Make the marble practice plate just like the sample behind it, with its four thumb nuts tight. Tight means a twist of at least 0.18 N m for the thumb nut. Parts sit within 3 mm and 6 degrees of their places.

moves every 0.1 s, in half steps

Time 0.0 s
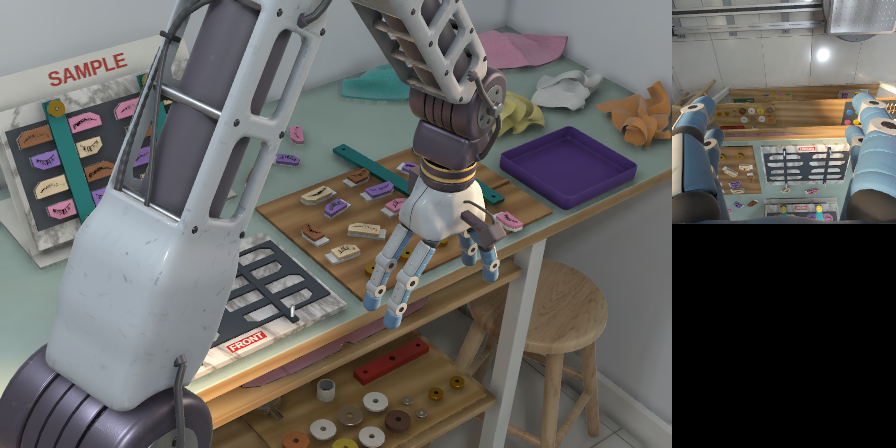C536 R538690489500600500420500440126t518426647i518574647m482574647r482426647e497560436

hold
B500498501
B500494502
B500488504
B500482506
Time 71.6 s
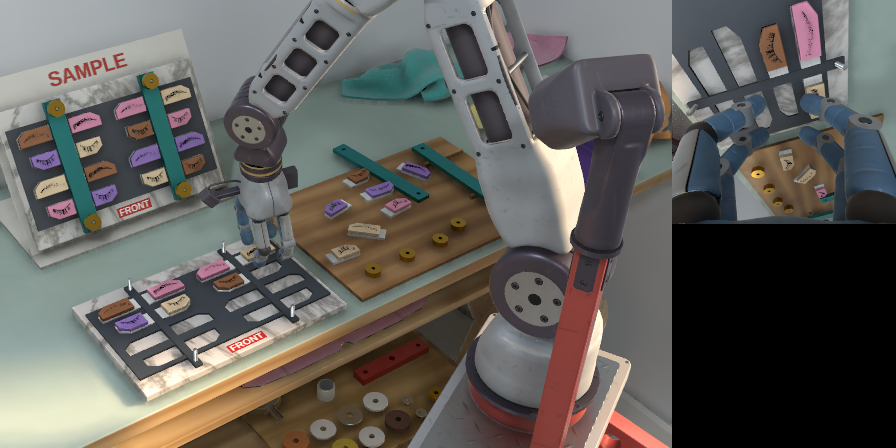C536 R488738571505599514463489592032t518476647i518524647m482524646r482476647e536602532

R614486550496548500500
R614490548496546500500
R616496550496546498500
R618500551496548498500
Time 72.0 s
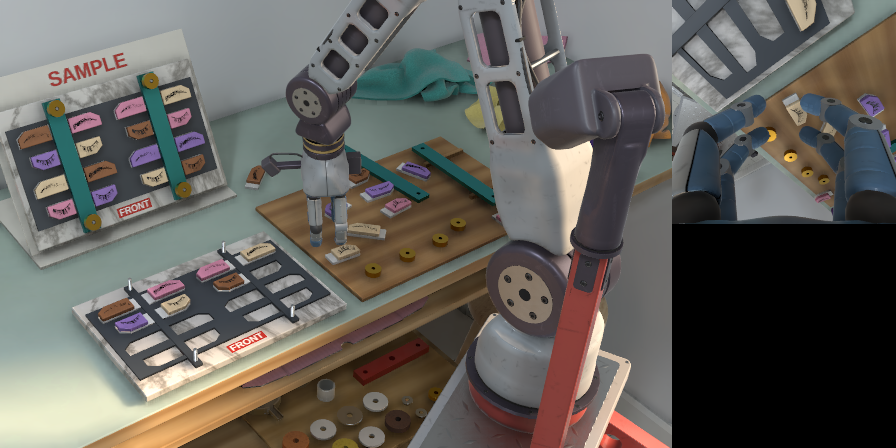C536 R509736579507599509491491599032t518476647i518524647m482524646r482476647e548598535

R620502551496548500500
R618500548498548500500
R616500548498546500500
R614500548498546500500
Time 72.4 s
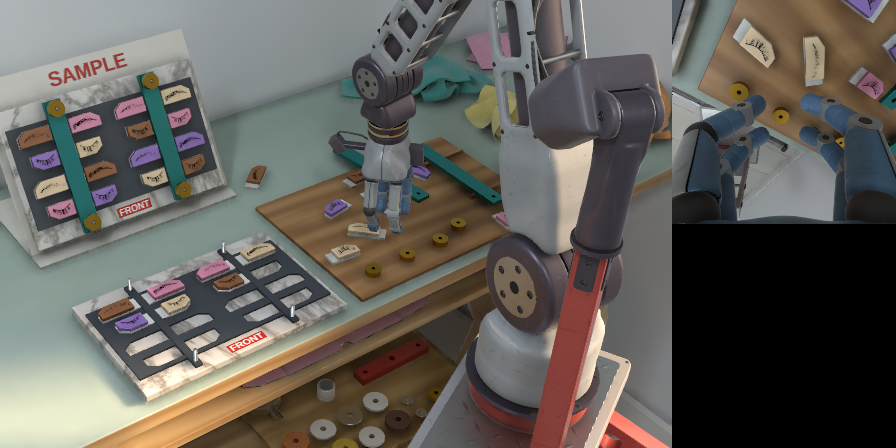C536 R536736590509600503528495596032t518476647i518524647m482524646r482476647e558597540

R616500550498546500500
R618500551496548500500
R620504551496548500500
R622508549498548500500
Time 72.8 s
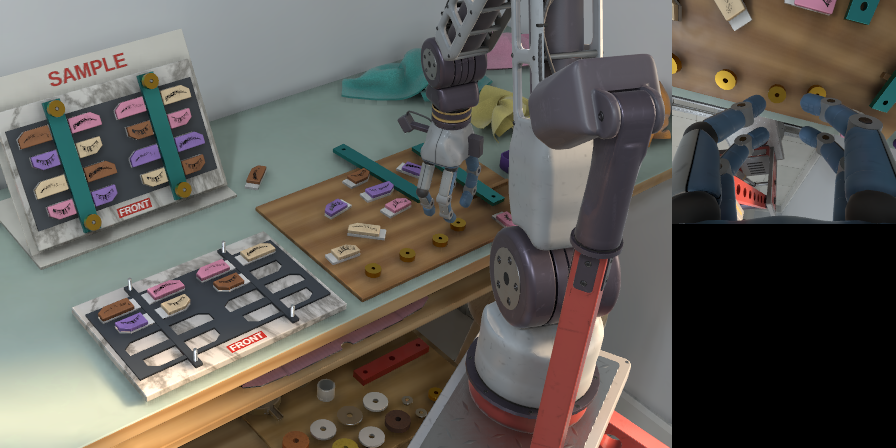C536 R560736600507600497558498581032t518476647i518524647m482524646r482476647e568598546

R622514549500546502500
R618520548498544502500
R596522540498538500500
R569520529500528500500
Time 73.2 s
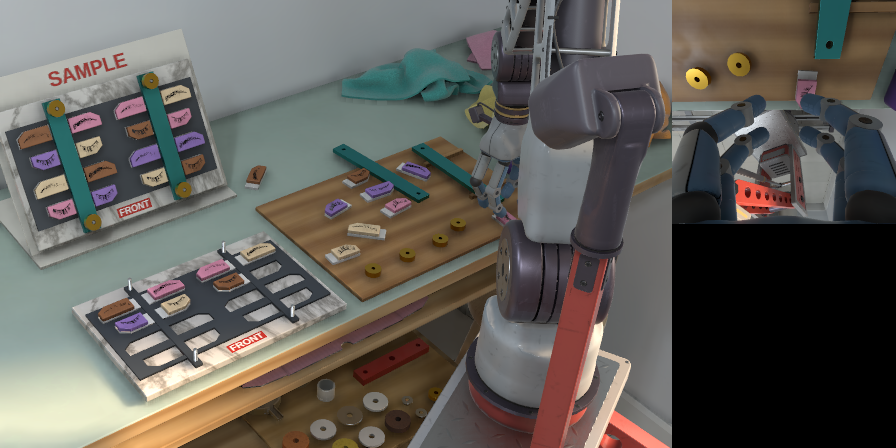C536 R583740608504600494580501560032t518476647i518524647m482524646r482476647e579602555

R537514515500514500500
hold
R500502500500500498500
hold
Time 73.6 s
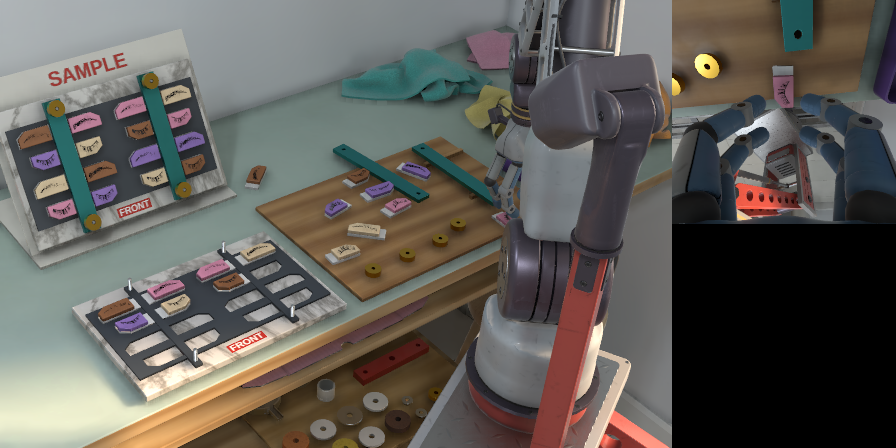C536 R587741610503600494584501554032t518476647i518524647m482524646r482476647e581603557

hold
R500522500500498500500
R500544500500496500500
R500550498500496500500
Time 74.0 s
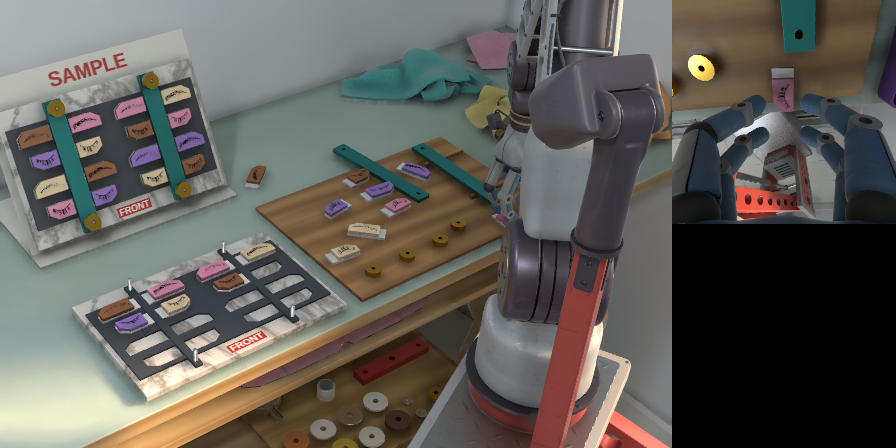C536 R587746610504600494583501555032t518476647i518524647m482524646r482476647e581605561

R500536498t500502500i500498500m500499500r500502500
R500522498t500506500i500494500m500495500r500505500
R500514500r500505500
Rt500506500i500494500m500495500r500505500
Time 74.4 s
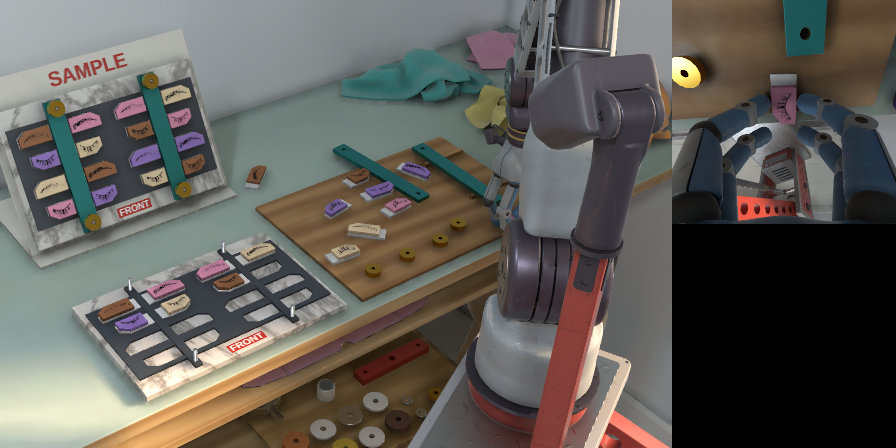C536 R587751610504600494583500556023t518480647i518520647m482520646r482480647e582608565

Rt500502499i500497499m500498499r500502499
Rt500505498i500493497m500494498r500506498
Rt500508496i500488495m500490496r500510496
Rt500508497
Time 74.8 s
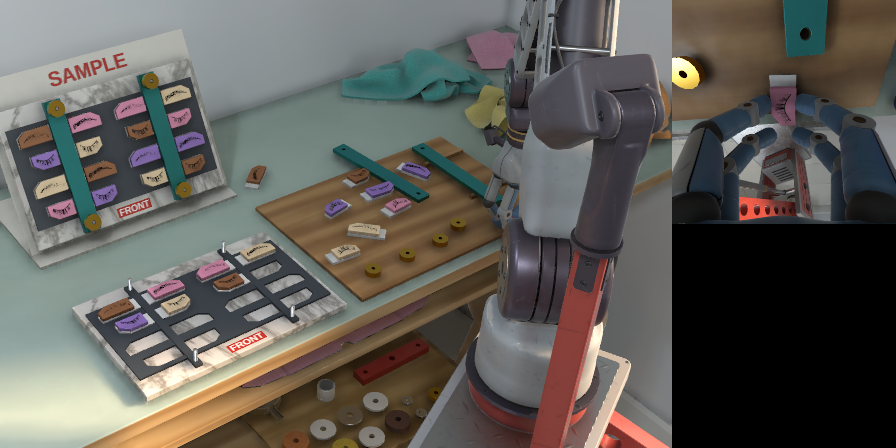C536 R587751610504600494583500556020t518482646i518518646m482514644r482486645e582608565

R500492500500494500500t500509497i500488496m500494498r500507498
R500476500500484500500r500503499
R490458496500472498500
R472442493500460498500
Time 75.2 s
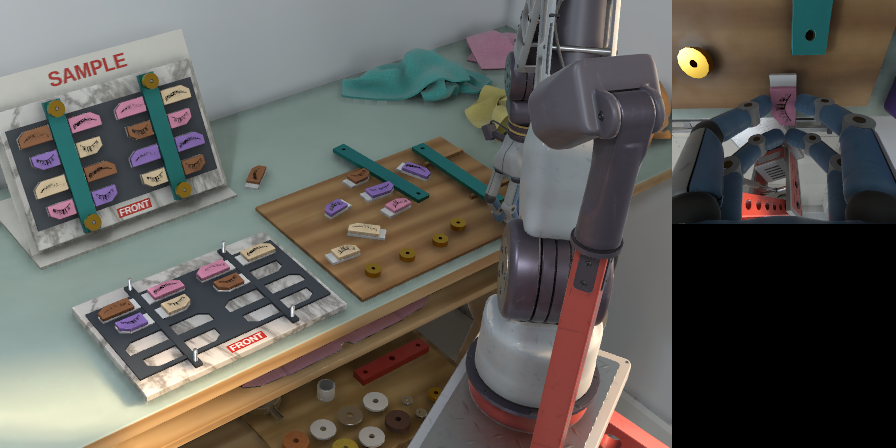C536 R587747610505600494577500564019t518482646i518518646m482508642r482492643e581605561

R439442482498452498500
R409454467498448498500
R384472458498448498500
R376482455498448500500
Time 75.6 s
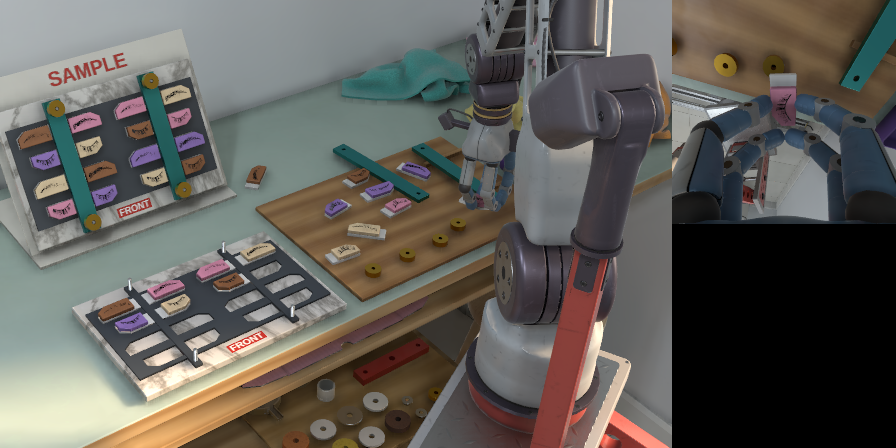C536 R570737604508600496550499587019t518482646i518518646m482508642r482493642e572600550

R376490453498448500500
R378496451498450500500
R378500451498450500500
R378502457498450500500
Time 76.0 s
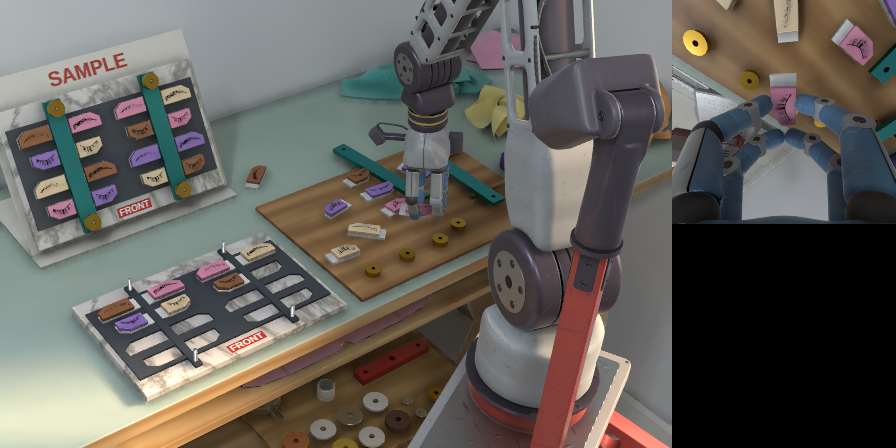C536 R546736595510599498516500599019t518483646i518518646m482508642r482493642e562598544

R378500459500448500500
R378502459500448500500
R378502457500448500500
R378504459498450500500
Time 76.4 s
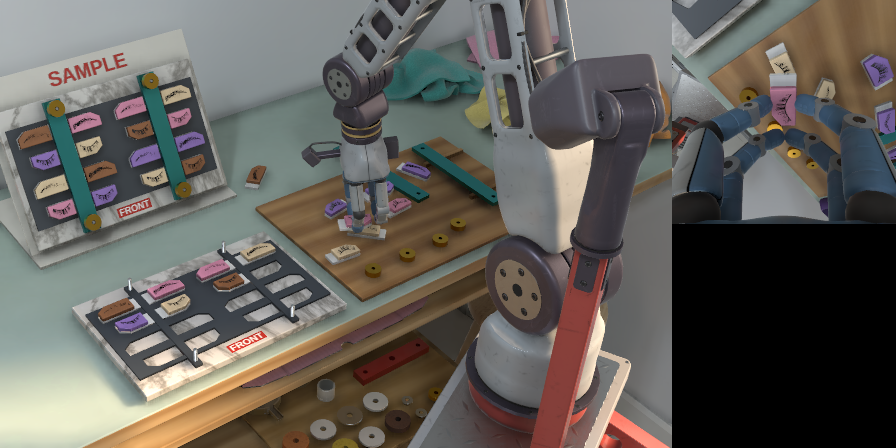C536 R524736588512599502484500599019t518483646i518518646m482508642r482493642e551599540

R378506459500450500500
R380514457500450500500
R394518458500454500500
R419520465500464500500
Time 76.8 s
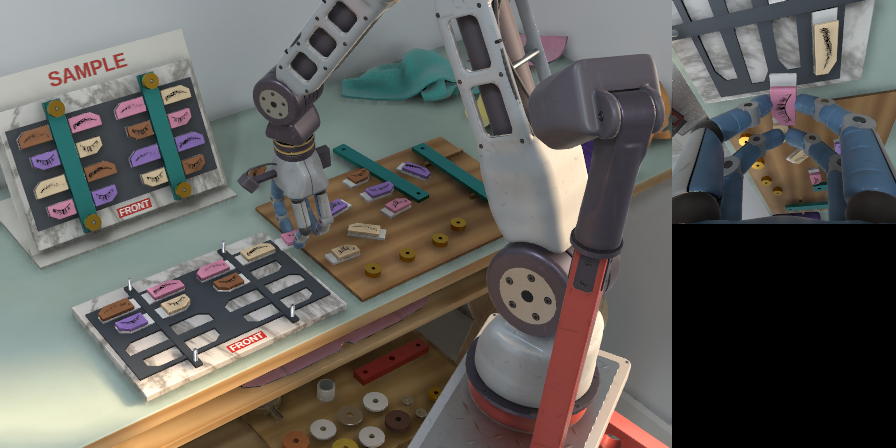C536 R498738578511599507448500585019t518483646i518518646m482508642r482493642e538603538

R449516478500476500500
R476510491
hold
hold
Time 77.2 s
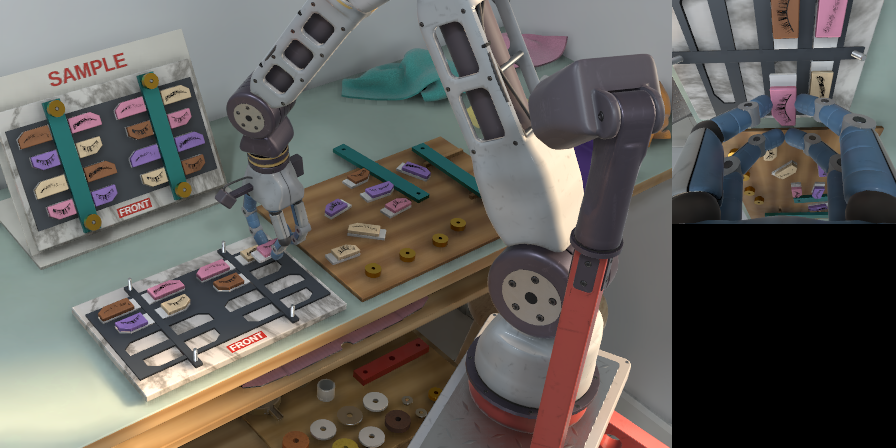C536 R491741576511599508439500579019t518483646i518518646m482508642r482493642e533605537

hold
R502518500504500502500t500512496i500482494m500495498r500505498
R504534498506500502500t500514494i500479491m500491496r500508496
R504540498506500500500t500515494i500478491m500491496r500509496
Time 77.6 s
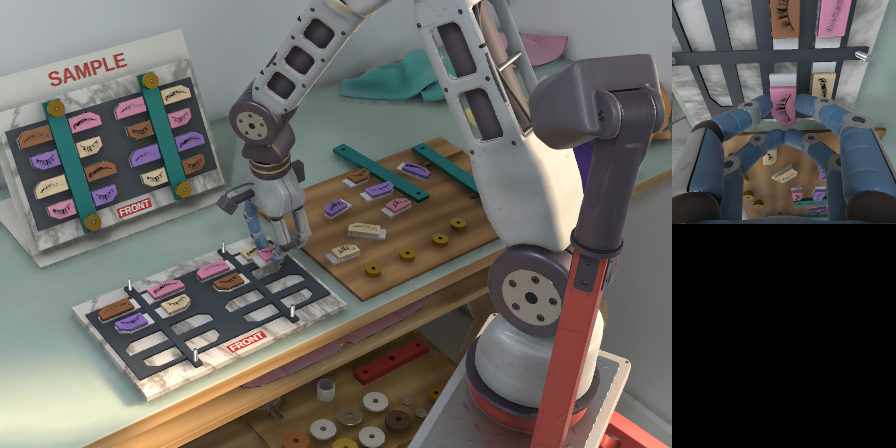C536 R491744576510599510439498579018t518483646i518517646m482506642r482494642e532606538

R500530500t500514495i500480492m500494498r500507498
R498522500t500513495i500481493m500495498r500505498
R496512498t500512496i500482494m500496499r500504499
R494504494t500511496i500485494m500498499r500502499
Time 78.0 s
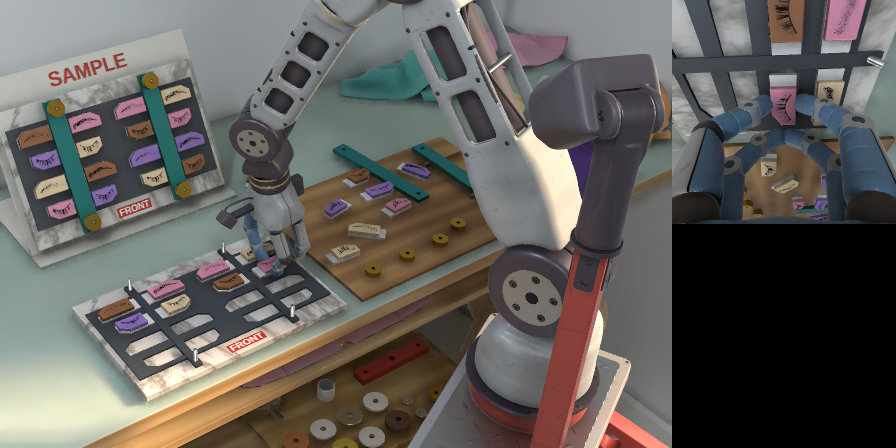C536 R491749576511599512439497579018t518483646i518517647m482507642r482494642e529608539

R494502494t500507498i500489497m500499500r500501500
R496500496t500502499i500496499m500499500
Rt500499500i500500499m500500499r500500499
Ri500500499r500500499
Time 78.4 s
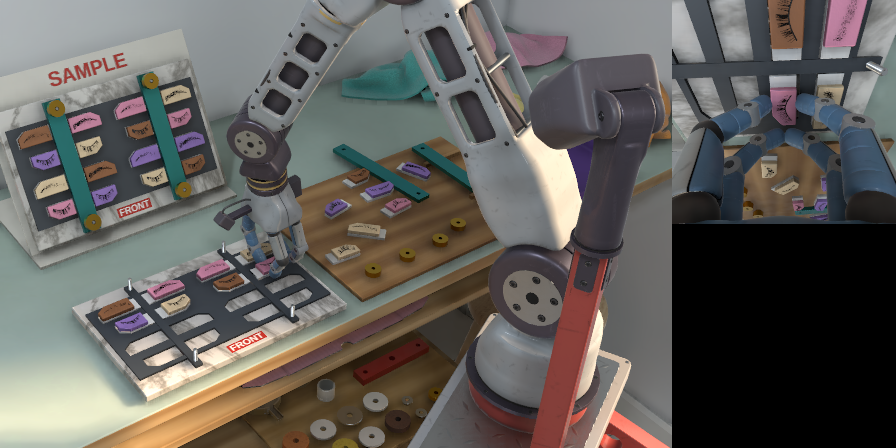C536 R490749575511599512439497579021t518482647i518519647m482507643r482493643e528608539

Rt500499500i500500499m500501500r500499500
Ri500501500m500501500r500499500
Rt500497500i500502500m500503500r500497500
Rt500496500i500503500m500503500r500497500
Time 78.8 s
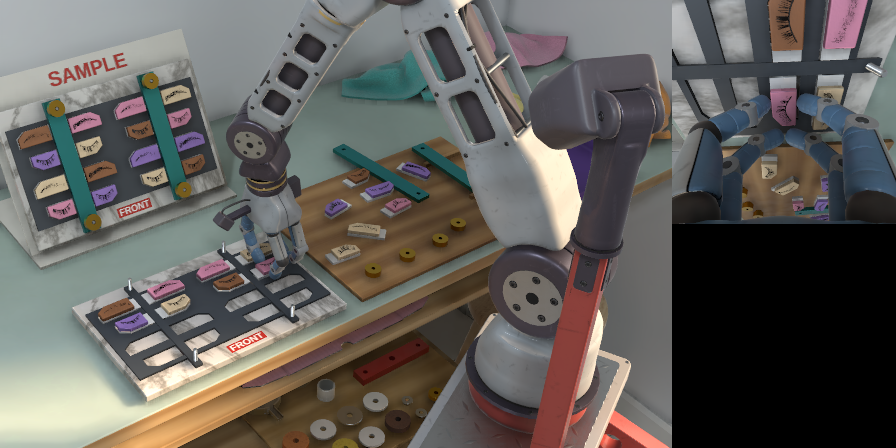C536 R490749575510599512439497579025t518480647i518521647m482509642r482491642e528608539

Rt500496500
Rt500497500i500501500
R500500500502500502500t501500500m500506502r500493502
R502498500506498512500t500501500m500508503r500491503
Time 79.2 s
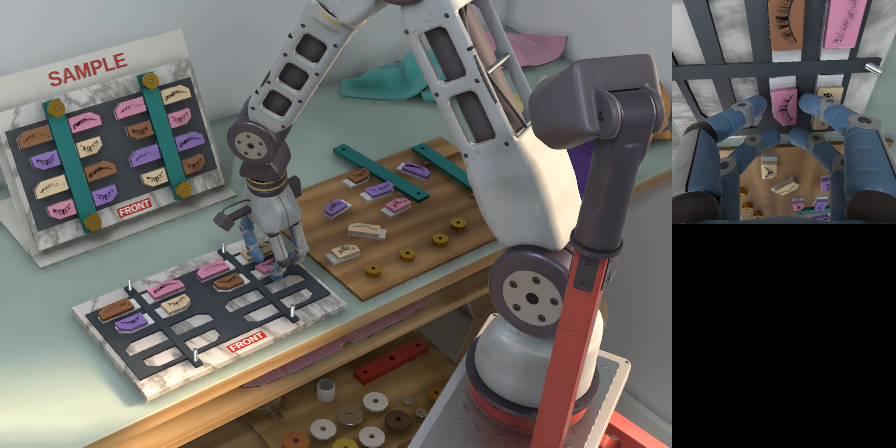C536 R490749575510599512439497579030t518476647i518522647m482512643r482488643e528608539

R504496498511496522500m500508503r500491503
R500496500509496518500t500501500m500506502r500494502
R494498504
R490500510r500498501
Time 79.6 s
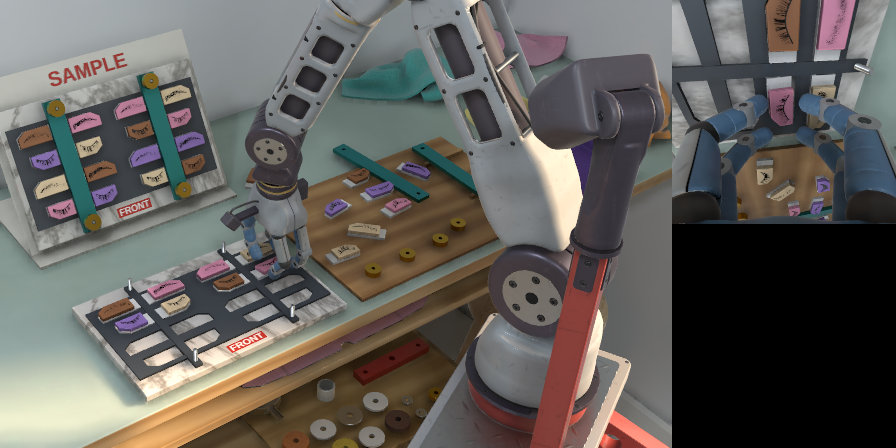C536 R490748575500599517439486578028t519478646i518522647m482521646r482479646e531606537

R492498510
R498496504m500501500
R504490496
R506492496
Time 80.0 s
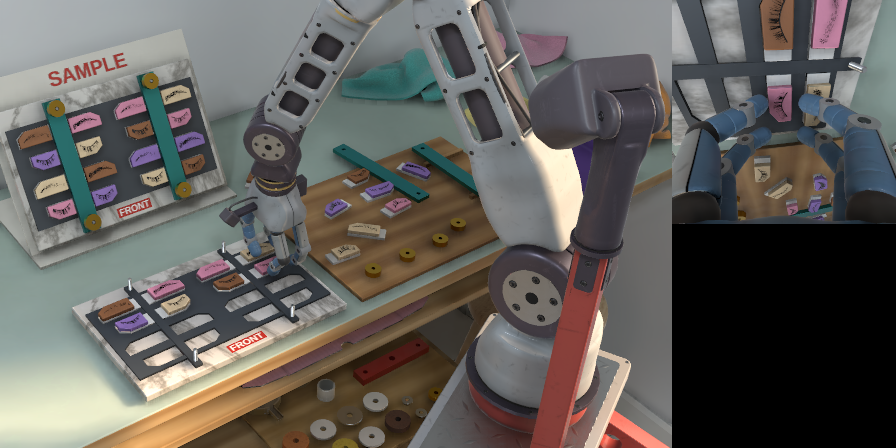C536 R489747576500599517439486578028t519478647i518522646m482521646r482478647e532606537

R502496498
hold
hold
hold
R502484502498510500500t500498500i500502500m500502500r500498500
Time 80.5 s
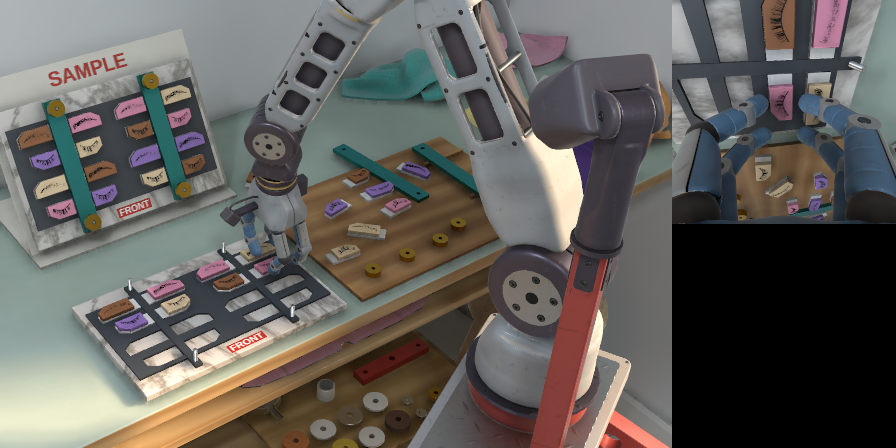C536 R490747576500599517439486578028t519478647i518522646m482522646r482478647e532605537

R508468506498520498500
R527456517496532496500r500498500
R547458528494540494500
R568466545494546494500
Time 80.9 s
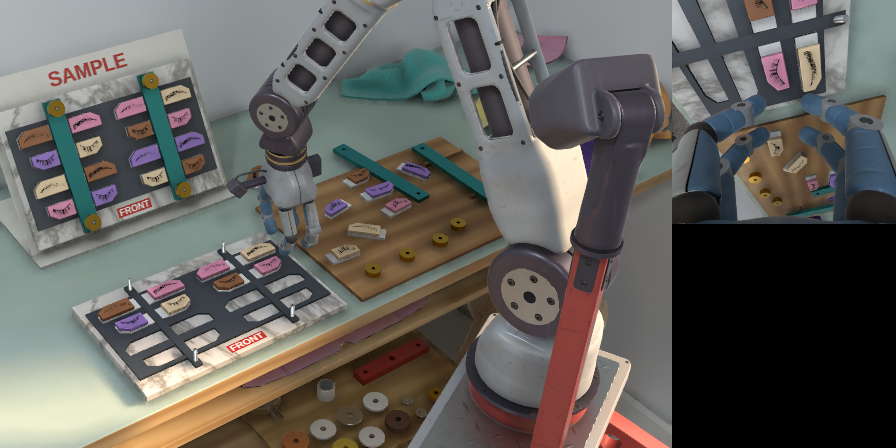C536 R496738580506599513459490591032t519476647i518524647m482523646r482476647e538602536

R582478559494546496500
R595492566494546496500
R601500564492546496500
R600514562492546496500
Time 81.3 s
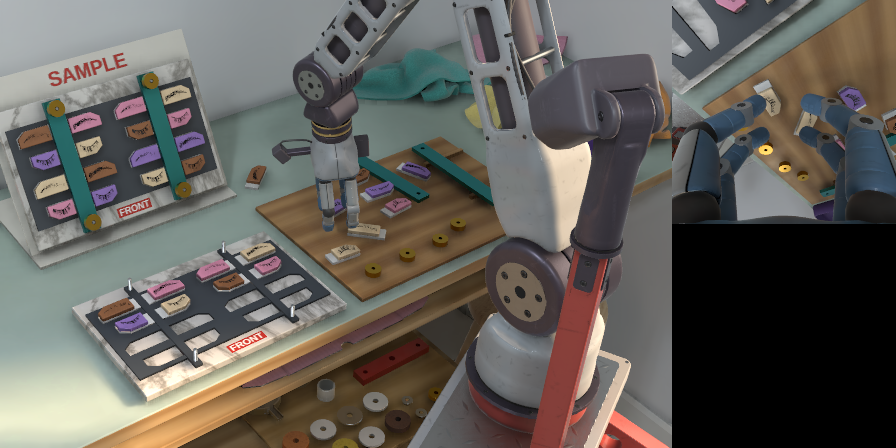C536 R513737590510599506486495599032t519476647i518524647m482523646r482476647e546601542

R596522558492544496500
R578524549494536496500
R556518540496528498500
R529510523
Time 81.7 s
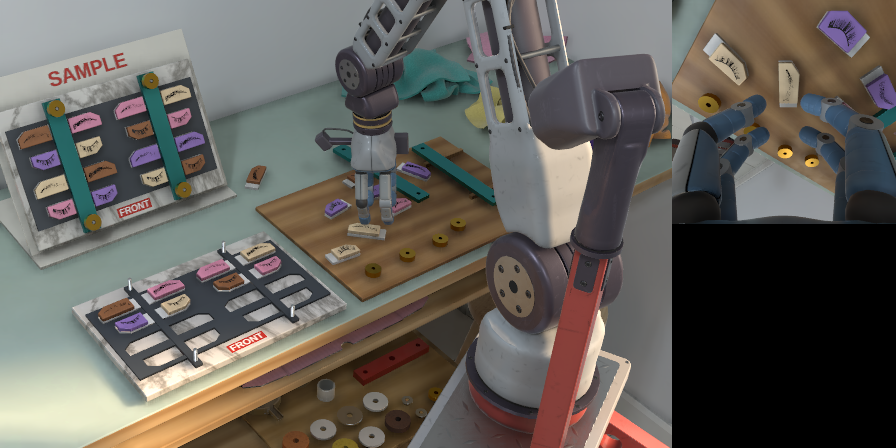C536 R530741601512599498514501599032t519476647i518524647m482523646r482476647e551604551

R510504510500506498500
hold
hold
hold
R498520498
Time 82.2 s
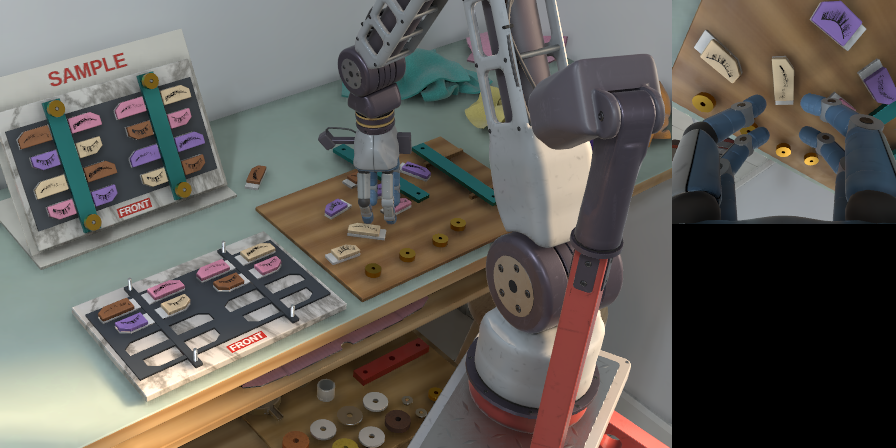C536 R531741601513599498515500599032t519476647i518524647m482523646r482476647e551604553

R496538498
R496546500
R498536502t500502500i500498500m500499500r500502500
R498526502t500505500i500495500m500496500r500505500
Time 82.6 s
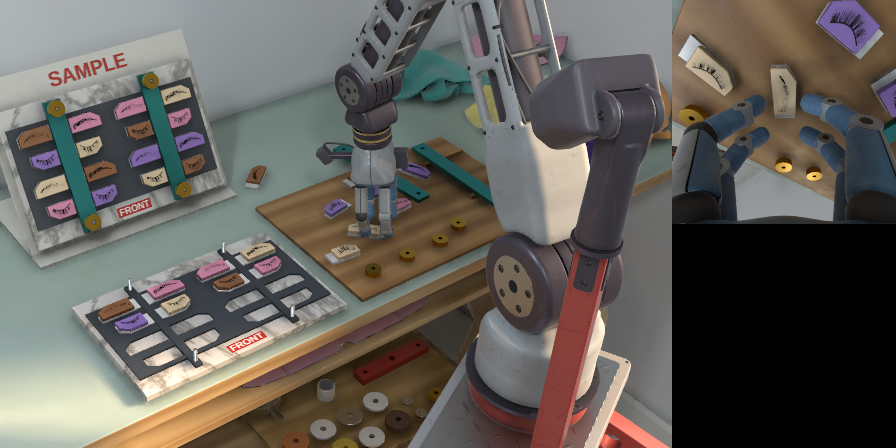C536 R530749601513599498514501599031t519476647i518524647m482523646r482477647e548608558

R500514500r500505500
R500506498t500505500i500495500m500496500r500505500
Rt500504500i500496500m500496500r500504500
Rt500502499i500497499m500498499r500504499
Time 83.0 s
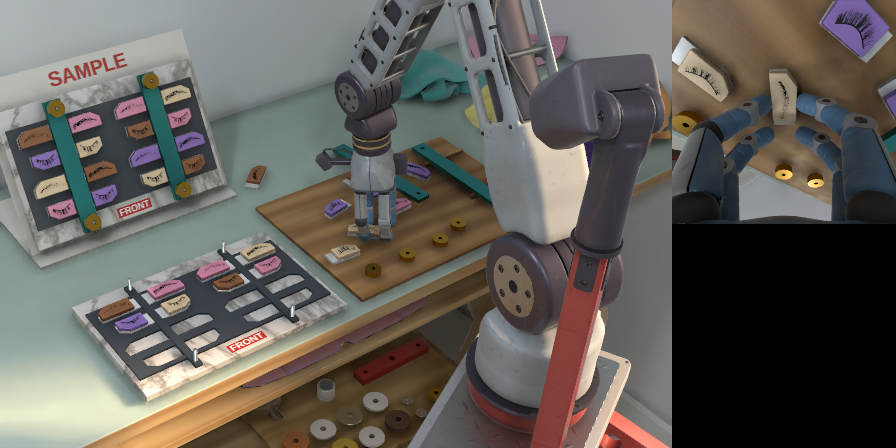C536 R530751601513599498514500599021t519482647i518519647m482518646r482483647e547609559

Rt500505498i500491497m500494498r500507497
Rt500507497i500488496m500491497r500510496
R500490502500496500500
R498472502500492500500t500509497i500488496m500494498r500506498
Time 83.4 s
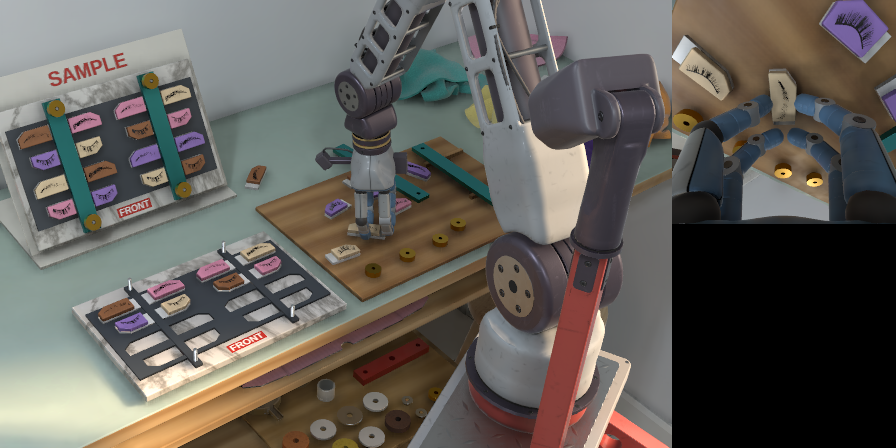C536 R530750602513599498513500599019t519482646i518518646m482510643r482492643e548609559

R490452492500486502500
R475440479500480502500
R450444456500476502500
R423460435500474502500
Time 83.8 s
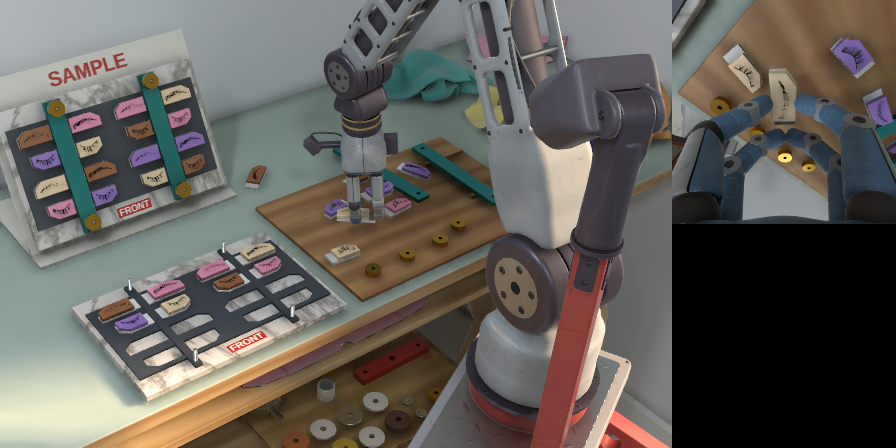C536 R523739596512599500499500600019t519483646i518518646m482509643r482494643e550603549

R407478418500474502500
R401490414500476502500
R401498412498476502500
R399502412498476502500
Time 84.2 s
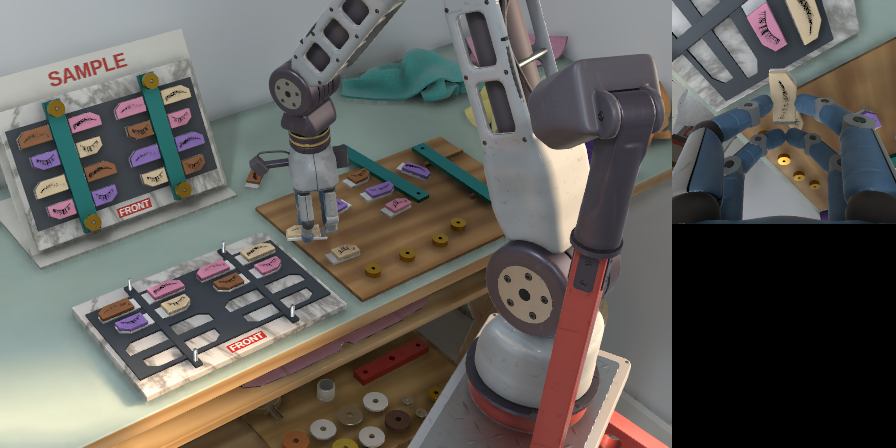C536 R503737579511599502481500598019t519483646i518518646m482509643r482494643e543601539

R400502410498476502500
R402502410498474502500
R404502410498474504500
R402504408498476504500
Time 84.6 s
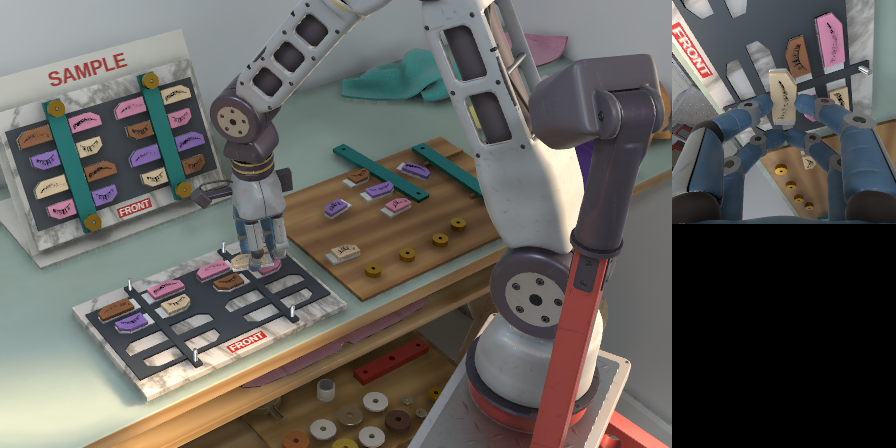C536 R483737561509600504464500593019t519483646i518518646m482509643r482494643e534603531

R400504408498476504500
R402504408498476502500
R406506408498474502500
R404512410496474502500
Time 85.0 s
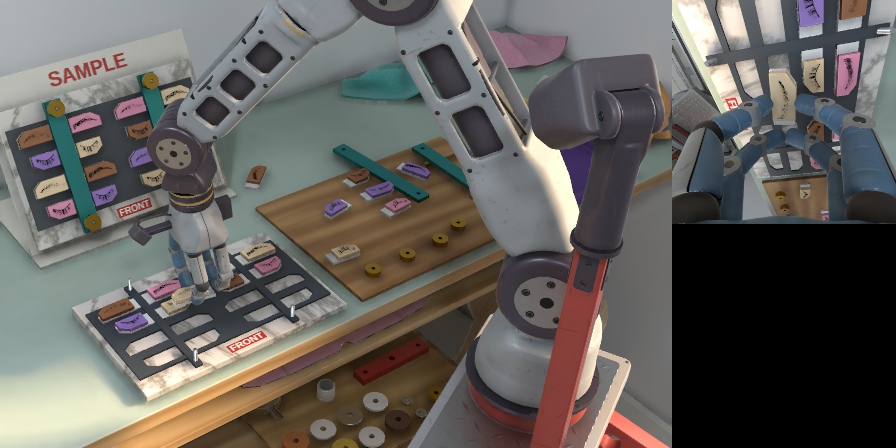C536 R463738542507600505448500585019t519483646i518518646m482509643r482494643e523607523

R413518421496478502500
R430522439498484502500
R456518462498488502500
R481508483
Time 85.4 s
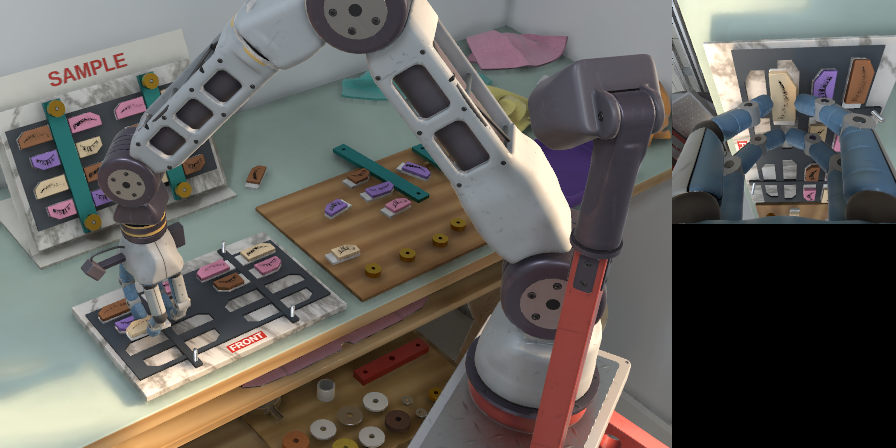C536 R451742531506600504439501579019t519483646i518518646m482509643r482494643e514612518

hold
R500500500
hold
hold
hold
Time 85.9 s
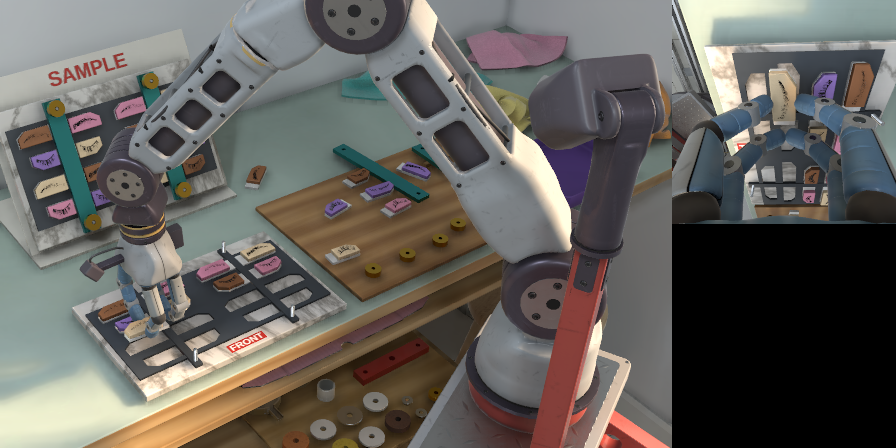C536 R451742531506600504439501579019t519483646i518518646m482509643r482494643e513613518

R496512502498500500500t500510497i500485495m500496499r500503499
R492526502t500511496i500484494r500504498
R492532502498500498500
R498526500t500509496i500486495m500498499r500502499
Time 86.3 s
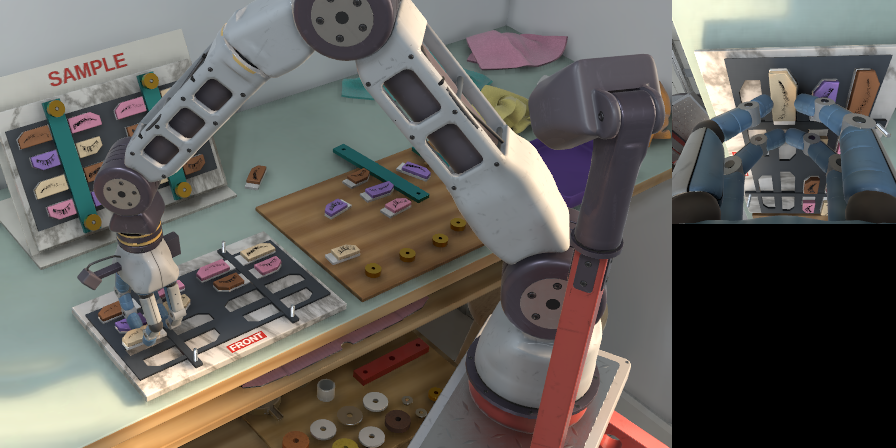C536 R449746531507600503439502579019t519483646i518518646m482508643r482494642e510615518

R502516504t500508497i500488496m500500499r500500501
R504508506i500489496m500501500r500499500
R504504508
R504502506t500506498i500491497m500499500r500501500
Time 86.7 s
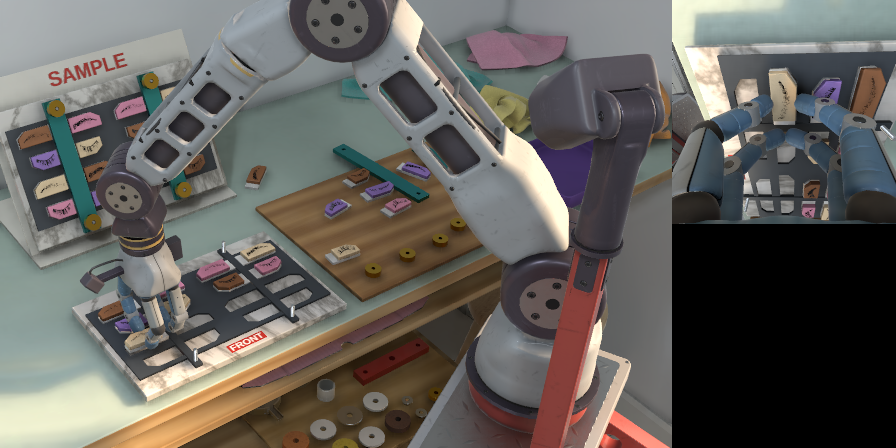C536 R450748532507600502439502579019t519483646i518518646m482509643r482493643e509616519

R504500504t500502499i500497499m500499500r500501500
R502500502t500499500i500501500m500500499r500500501
Rm500501500r500499500
Rt500499500
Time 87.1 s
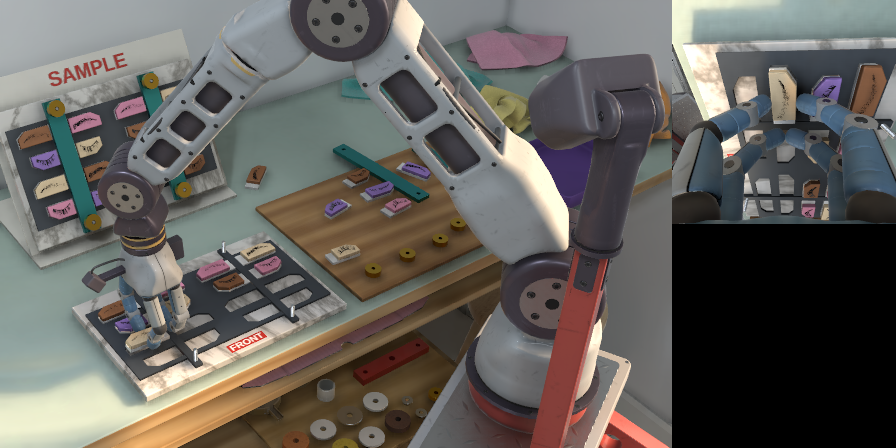C536 R450748533507600502439502579022t519481646i518520647m482509643r482493643e509616520

Rt500499500i500501500m500502500r500498500
Rt500497500i500503500m500504500r500496500
hold
Rm500506502r500493502
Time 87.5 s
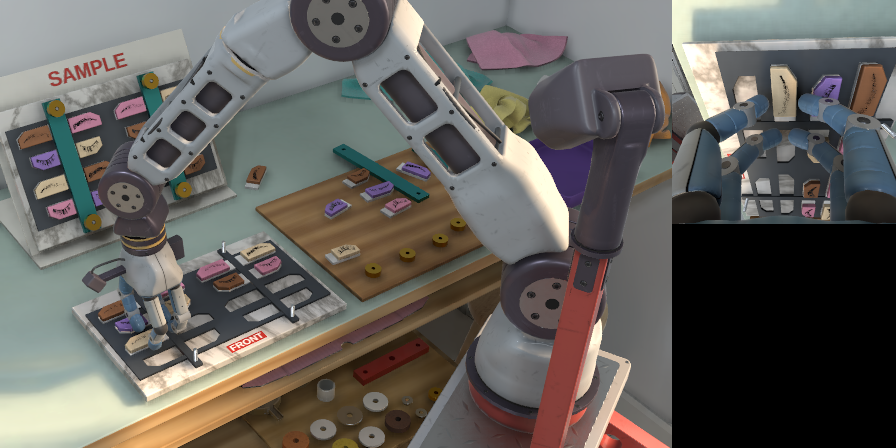C536 R451748533507600503439502579028t519478647i518522647m482512643r482489643e509616520

Ri500501500m500507503r500491503
R500500500502500502500i500499500m500507503r500491503
R500498498516500507500m500505502
R500496496529498513500m500503501
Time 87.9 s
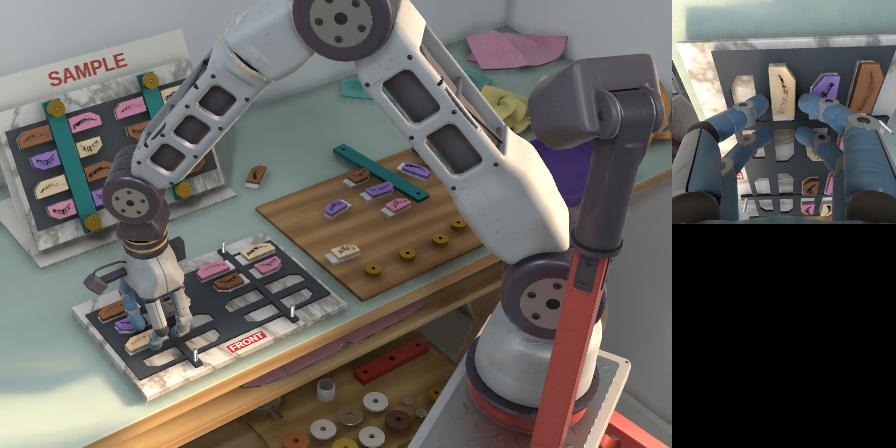C536 R451748533504599509439495579027t519478646i518522647m482520646r482480646e510615518

R496496496525498513500r500498500
R492498504m500502500r500498500
R490500510i500501500
R492498512
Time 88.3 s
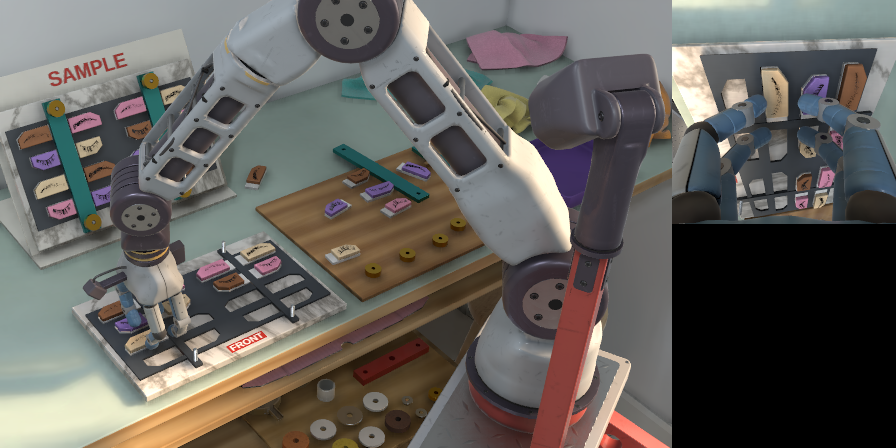C536 R449748534499599517439486578030t519476647i518522647m482522646r482478646e511614515

R496494506
R500490500t500503499
Rt500505499
hold
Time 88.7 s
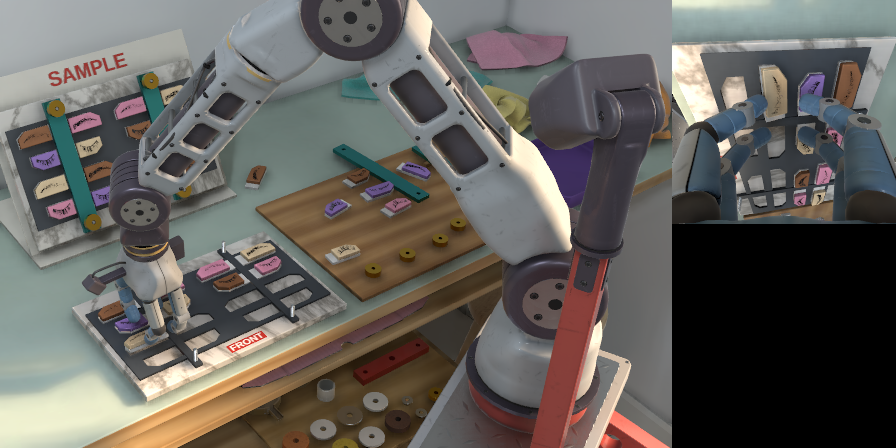C536 R449746534499599517439486578028t519478646i518522647m482522646r482478646e512614515

R500500500t499503500
hold
hold
hold
